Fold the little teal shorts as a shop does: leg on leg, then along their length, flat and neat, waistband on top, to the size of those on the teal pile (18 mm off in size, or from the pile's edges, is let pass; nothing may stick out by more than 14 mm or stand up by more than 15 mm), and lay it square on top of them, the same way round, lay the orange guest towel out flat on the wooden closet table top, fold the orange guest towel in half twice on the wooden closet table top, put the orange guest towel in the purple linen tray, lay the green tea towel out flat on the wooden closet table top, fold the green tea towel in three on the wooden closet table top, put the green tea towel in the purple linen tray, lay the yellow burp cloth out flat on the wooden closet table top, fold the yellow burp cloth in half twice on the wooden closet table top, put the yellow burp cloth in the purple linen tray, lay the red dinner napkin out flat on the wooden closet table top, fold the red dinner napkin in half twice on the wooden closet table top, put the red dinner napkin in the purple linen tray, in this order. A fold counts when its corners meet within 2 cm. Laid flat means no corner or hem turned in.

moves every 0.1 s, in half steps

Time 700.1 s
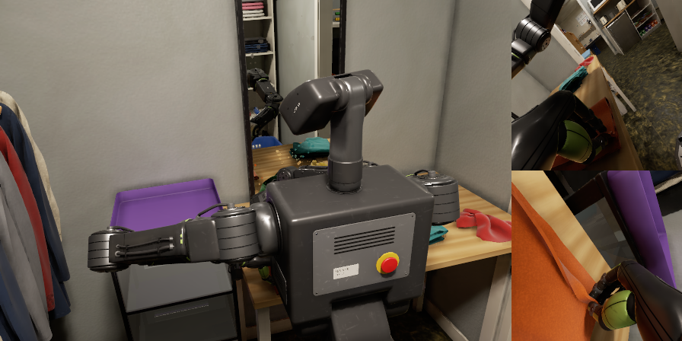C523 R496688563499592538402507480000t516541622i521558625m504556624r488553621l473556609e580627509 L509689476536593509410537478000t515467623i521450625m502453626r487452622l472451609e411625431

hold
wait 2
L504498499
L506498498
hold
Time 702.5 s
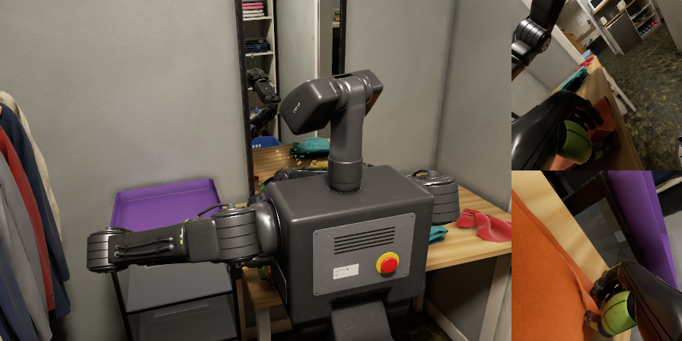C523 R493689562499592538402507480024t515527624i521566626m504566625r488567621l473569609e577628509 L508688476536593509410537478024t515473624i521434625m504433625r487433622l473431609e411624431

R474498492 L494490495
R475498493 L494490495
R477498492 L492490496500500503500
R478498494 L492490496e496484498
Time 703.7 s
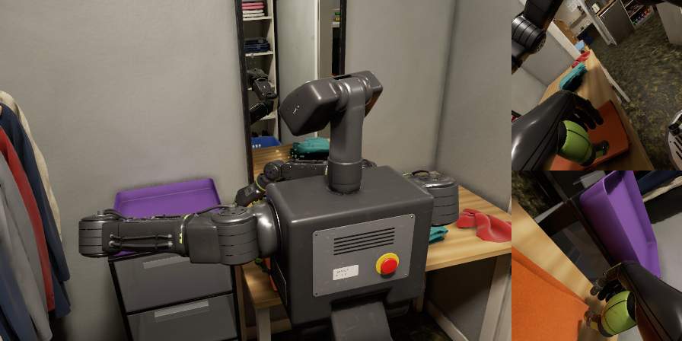C523 R484678558496593537402503481025t515527624i521567626m504567625r488568621l473569609e572623509 L504675475524597506406525477025t515473624i521433625m504433625r487433622l473431609e409614431

R519456496496512508500i500501500m500501500l500501500e537476513 L509470506497494512500t500501500i500499500r500499500
R528464497493514510500t500497500i500502500m500502500r500502500l500502500 L514476509495492511500t500503500i500498500m500497500r500498500l500497500
R539466496493514510500t500499500r500501500 L521478512495492511500t500501500i500499500m500499500r500499500l500499500
R551468495493516510500t500497500i500503500m500503500r500502500l500503500 L523482515497494512500t501503500i500497500m500497500r500497500l500497500
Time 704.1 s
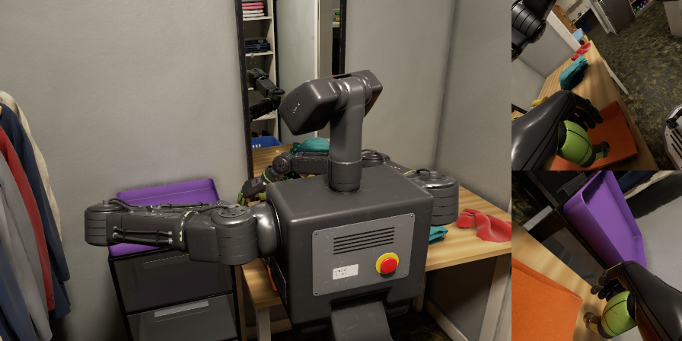C523 R490671558493594534400496491029t515525624i521569626m504569625r488570622l473571609e582619512 L507671478515599504406516471029t514475624i521431625m504431625r487431622l473429609e411610437

R561468495494516509500t500499500i500501500m500501500r500501500l500501500 L527482517497494512500t501501500i500499500m500499500r500499500l500499500
R571472495494514509500t500497500i500503500m500503500r500503500l500503500 L530482520497492510500t500503500i500497500m500497500r500497500l500497500
R579474497494514509500t500499500i500501500m500501500r500501500l500501500e585490497 L533484525497492510500t500501500i500499500m500499500r500499500l500499500
R586478496493514510500t500497500i500503500m500503500r500503500l500503500e590490491 L537488527497492512500t500504500i500497500m500497500r500497500l500496500
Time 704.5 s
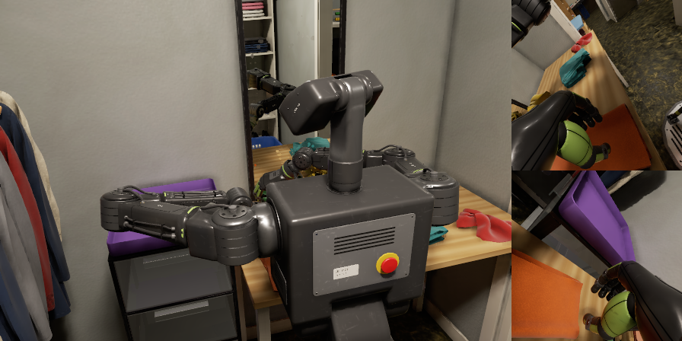C523 R505665557490595531401489503034t515523624i521571626m504571625r488572622l473574609e600617512 L513668483507600502406507466034t515477624i521429625m504429625r487428622l473426609e416608448

R591480495493516510500t500499500i500501500m500501500r500501500l500501500 L541488529497492512500t500501500i500499500m500499500r500499500l500499500
R584486496494514509500t500497500i500503500m500503500r500503500l500503500 L537492527497494510500t500503500i500497500m500497500r500497500l500497500
R566492496495510506500 L529496519499496506500
R541496495 L517498510501498504500
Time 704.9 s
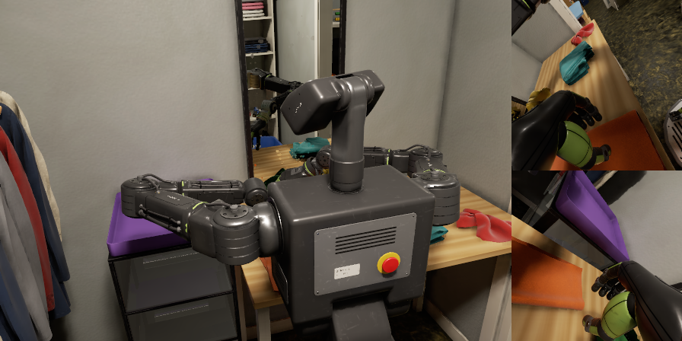C523 R521663557487595528402483512039t515520624i521574626m504574625r488575622l473577609e618616508 L520667488501600500408501462039t515480624i521426625m504426625r487425622l473423609e424607460

R515496497 L507498502
R500498497500500500500
hold
hold
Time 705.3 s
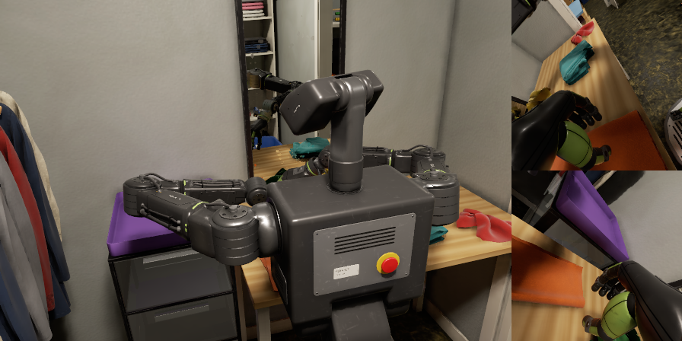C523 R522663557487595528402483512040t515520624i521574626m504575625r488575622l473577609e619617508 L520667489500600500408500462040t515480624i521426625m504425625r487425622l473423609e425607462

hold
hold
L498498497
hold
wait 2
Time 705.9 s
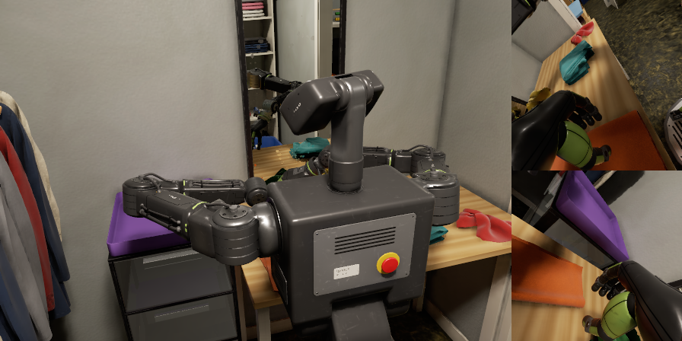C523 R522663557487595528402483512040t515520624i521574626m504575625r488575622l473577609e619617508 L520667488500600500408500462040t515480624i521426625m504425625r487425622l473423609e425607461

L485518486499502498500e485504483
L467538475500506497500t500501500
L449556461502510496500
L441566454502514496500i500499500m500499500r500499500l500499500
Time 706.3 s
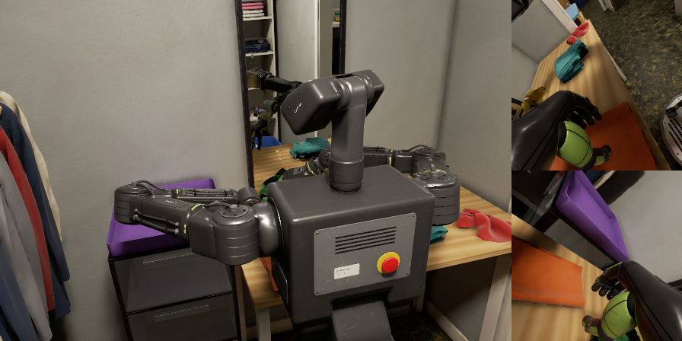C523 R522663557487595528402483512040t515520624i521574626m504575625r488575622l473577609e619616508 L514674484502600501406502466040t515481624i521426625m504425625r487425622l473423609e419610454

L449564461502516496500
L463554473501516494500
L481540487500510497500
L495532494500504500500
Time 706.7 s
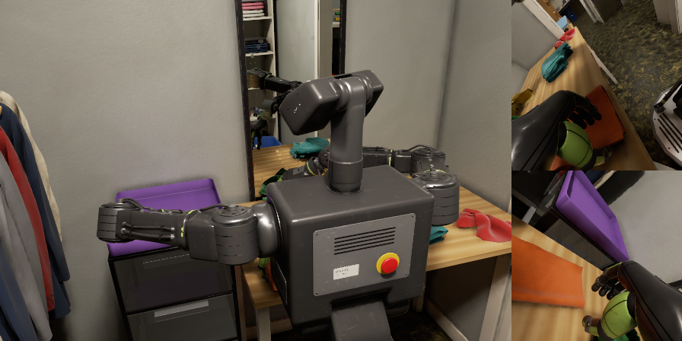C523 R522663556487595528402483512040t515520624i521574626m504575625r488575622l473577609e619617508 L505686478505600501403506476042t515481624i521425625m504424625r487424622l473422609e414614444

L503526498500502500500
L503522498
L502516499
L502510499
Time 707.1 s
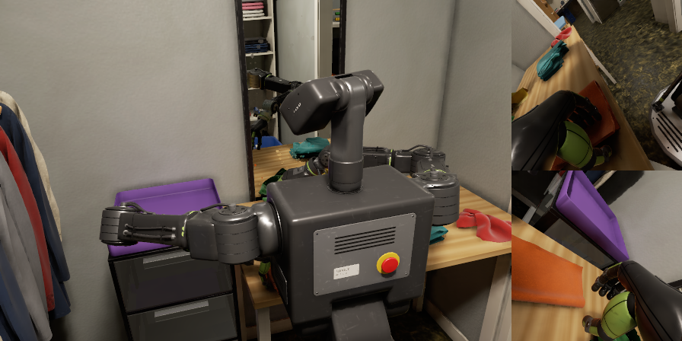C523 R522663556487595528402483512040t515520624i521574626m504575625r488575622l473577609e619617508 L505691478506600501403506476041t515481624i521425625m504425625r487424622l473422609e415617445

hold
hold
Lt500499500r500504500l500504500
Lt501494499i500502500m500501500r500506500l500506500
Lt500496500i500504500m500504501r500504500l500503500
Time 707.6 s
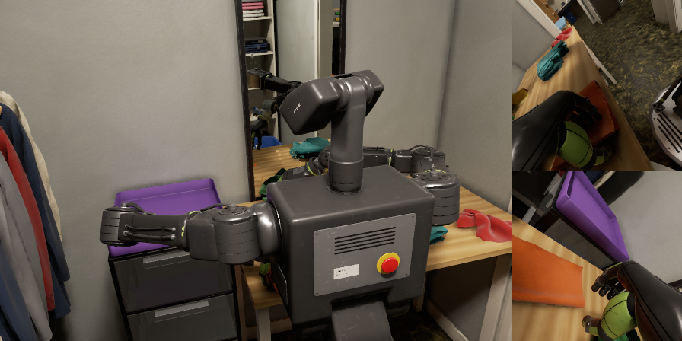C523 R522663556487595528402483512040t515520624i521574626m504575625r488575622l473577609e619617508 L506691478506600502403506477039t515480624i521426625m504425625r487427622l473426609e415617445

L502502499t500493499i500503500m500501500r500503500l500502500
L503502498t501485497i499508499m500504500r500503499l500502500
L503504498t500501500i500502500m500502500r500503500l500503500
L504504499t501491498i500507499m500504500r500503500l500504500
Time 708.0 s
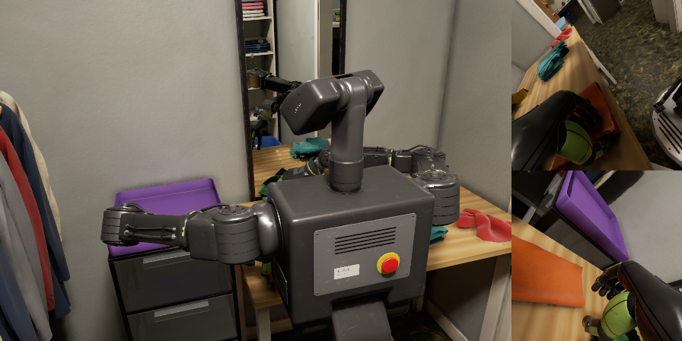C523 R522663556487595528402483512040t515520624i521574626m504575625r488575622l473577609e619617508 L506691478506600502403506477024t516469623i521430625m504429625r487431622l473429609e415618446

L504502499t502481494i500513497m501507499r500504500l500504500
L504504499t503470488i499517495m501509497
L506504498i499515496m500509498r500503500l500503500
L506502498t502486494i499511497m500507499r500504500l500504500
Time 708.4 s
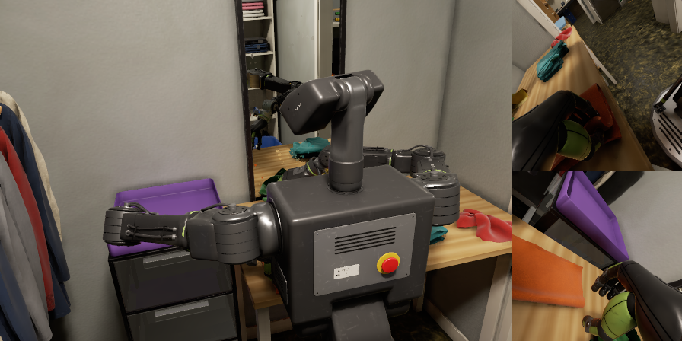C523 R522663556487595528402483512040t515520624i521574626m504575625r488575622l473577609e619617508 L508692478506600502403506476001t517454618i521439623m504437623r487435621l473433610e416618447

L506500498t502486494i500512497m500506499
L507502500t502484493i500513496m500506499r500504500l500504500
L507502500t502483492i500514496m500506499r500503500l500504500
L507502500t502482491i499515495m500506498r500503500l500504500
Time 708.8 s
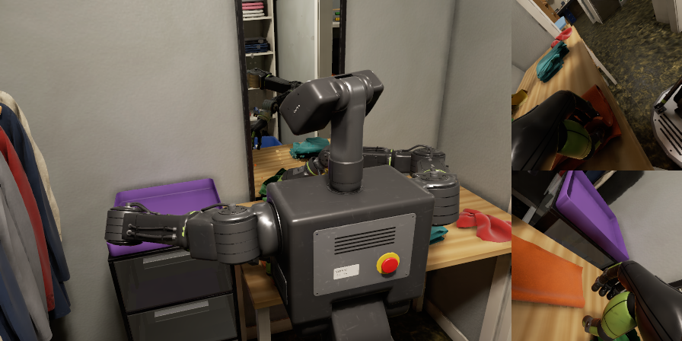C523 R522663556487595528402483512040t515520624i521574626m504575625r488575622l473577609e619617508 L509691479506600502403506476000t517454619i521440624m504440623r487440621l473438610e417619448

L507502500m500506499r500503500
Lt502481490i499516494m500506498l500502500
Lm501506498
Lt502480490m501506498r500501500l499502500
Li499517494m501507498
L502502499r500501500
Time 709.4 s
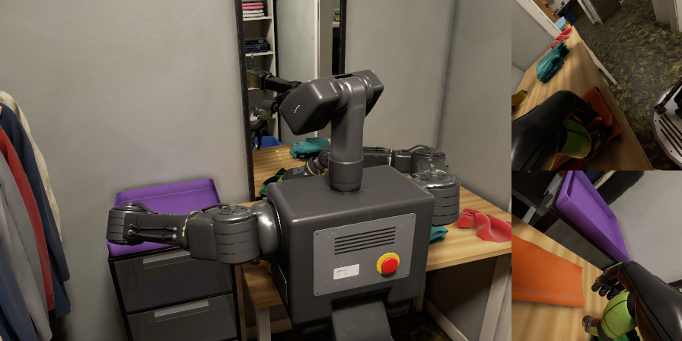C523 R522663556487595528402483512040t515520624i521574626m504575625r488575622l473577609e619617508 L510691479506600501403506477000t516454620i520441625m504442624r487444621l472442609e417619449

Lt502479489r500502500l500501500
L502502499i500518493m500508497l500501500
L502496499e503492508
L504490499t503478489l500501500
L507484500r500501500
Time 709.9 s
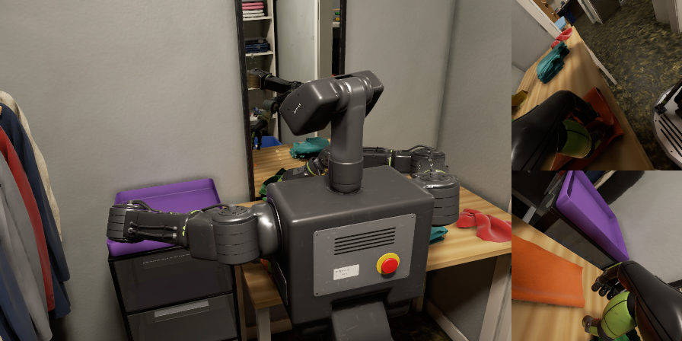C523 R522663557487595528402483512040t515520624i521574626m504575625r488575622l473577609e619617508 L510690479506600501403506476000t517453620i521440625m504442625r487445621l472443610e417617450

L507476500i499519492l500501500
L507470500t502478488i499520492m500509496r500501500l500502500
L509466499
L509470499r500501500
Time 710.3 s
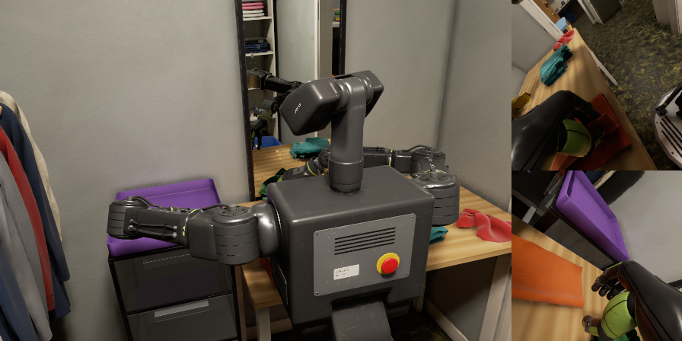C523 R522663556487595528402483512040t515520624i521574626m504575625r488575622l473577609e619617508 L511685479505600501403506476000t518452620i522440626m503444624r487446621l472445610e417615450

L507478500t502478488
L503488500
L502494499
hold
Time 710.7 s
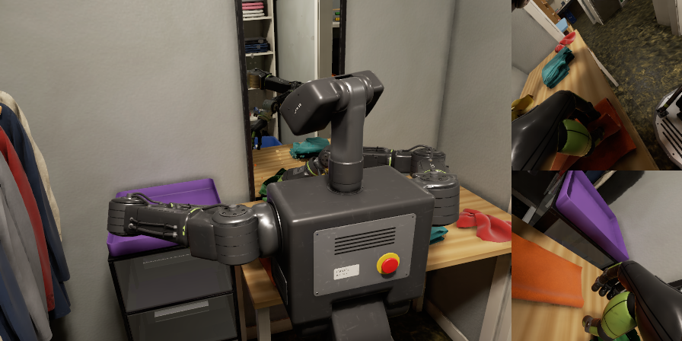C523 R522663557487595528402483512040t515520624i521574626m504575625r488575622l473577609e619617508 L512682479505600501403506476000t518452620i523440626m503444624r487447621l472445610e418614451

Li497521492
L502498499
L510492500r500501500
L518486501
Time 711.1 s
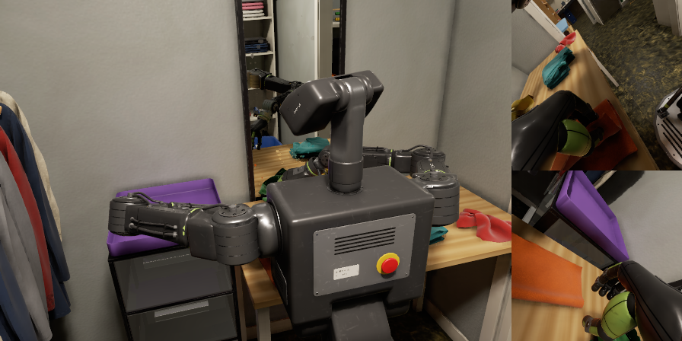C523 R522663556487595528402483512040t515520624i521574626m504575625r488575622l473577609e619617508 L514681480505600501403506476000t517452620i519440626m503445624r487448621l472445609e419614453

L530478503t503478488m502507497l500501500
L538474504500500497500
L542472504
L545474504
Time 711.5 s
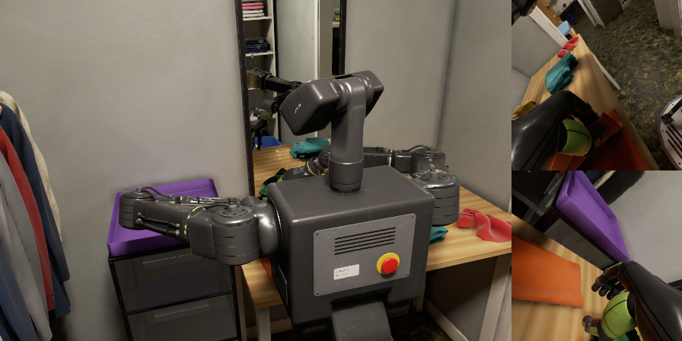C523 R522663557487595528402483512040t515520624i521574626m504575625r488575622l473577609e619617508 L521676481506600501403507477000t518452621i519440626m504444624r487448621l472446609e422614458

L548476505i501522491
L551480505
L556480506500500503500
L555482504t500477487m500508496e551490549
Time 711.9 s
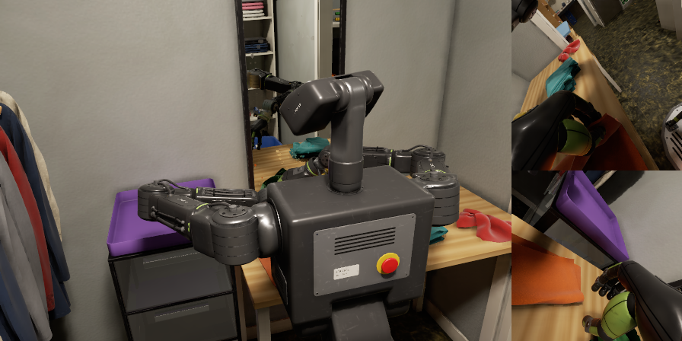C523 R522663557487595528402483512040t515520624i521574626m504575625r488575622l473577609e619617508 L533672483505600501403505477000t520452621i523440626m505445624r487448621l472446609e431614467

L540486503
L517494503502500499500
L484504495504500492500m500507497r500501500
L457512485505500486500
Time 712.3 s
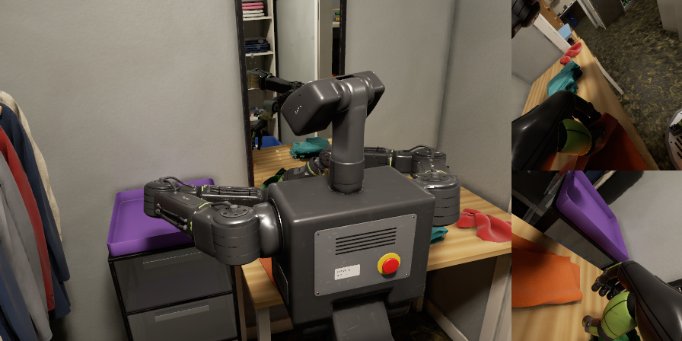C523 R522663557486595528402482512040t515520624i521574626m504575625r488575622l473577609e619617508 L534672483508600502403509477000t520452621i523440626m504447624r487448622l472446609e434613470

L444518481504500485500
L449522485504500485500
L457528489502500486500l500501500
L463532490503500488500
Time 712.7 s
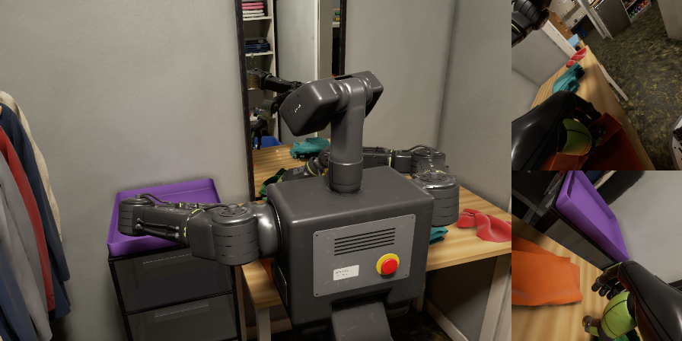C523 R522663556487595528402483512040t515520624i521574626m504575625r488575622l473577609e619617508 L523678480520598505405521477000t520452621i523440626m504447624r487449621l472447610e420618453

L464534492503500488500
L466534490501500487500
L467536492502500486500
L468536494503500488500
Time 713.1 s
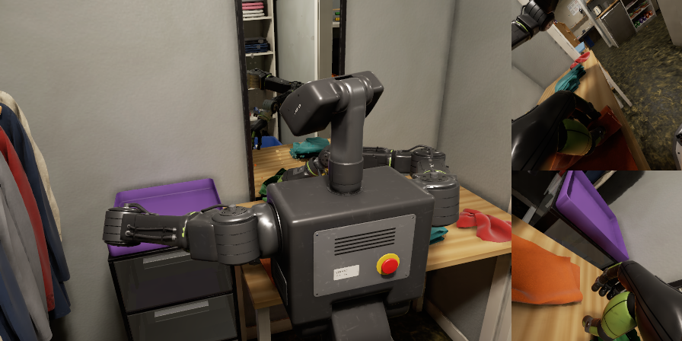C523 R522663556487595528402483512040t515520624i521574626m504575625r488575622l473577609e619617508 L517685479529595507407530477000t520452621i523440626m504447624r487449621l472447609e416618447

L475530493503500490500
L484520495502500493500e493504483
L492512496502500496500e497504490
Le500502497
